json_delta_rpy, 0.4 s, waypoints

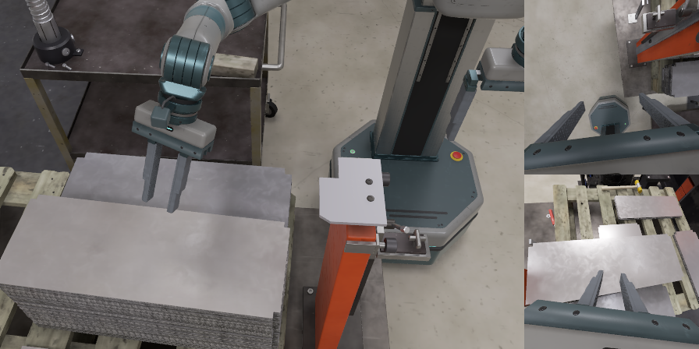R 702 -690 454, 40 -23 -89, -35 -93 8, 40. L 593 -115 547, 0 0 -100, 0 -100 0, 128. Camera 1197 -477 1195, -60 -4 -80, -6 100 0

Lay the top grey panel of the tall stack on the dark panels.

{"right": {"position": {"x": 109.0, "y": -41.7, "z": -41.5}, "rotation": {"roll": -3.6, "pitch": -10.3, "yaw": -6.5}}, "left": {"position": {"x": -0.2, "y": 0.4, "z": 0.0}, "rotation": {"roll": -0.1, "pitch": 0.0, "yaw": 0.0}}}
